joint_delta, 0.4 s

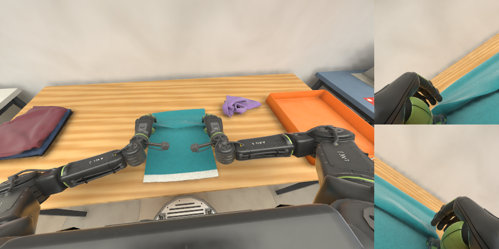R joints 60 46 -101 126 -21 -81 104, 473 -129 31, 58 6 -81, 81 -1 58, 21, tips 15 28 125, 21 64 125, 4 65 125, -12 64 121, -28 66 109. L joints 40 45 -76 123 -23 -70 88, 494 124 34, 59 -8 -80, -80 1 -59, 23, tips 14 -27 125, 21 -64 125, 4 -66 126, -13 -64 121, -28 -66 110. Torso joints 365. Base. Head -5 52. Camera 97 -7 527, 61 -5 -79, -9 -100 0

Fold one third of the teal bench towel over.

R502502502507503497496510t500496500i500506500m500506500r500506500l500507500 L501502502508505495496509t501504500i500494500m500496500r500494500l500494500 B500500500
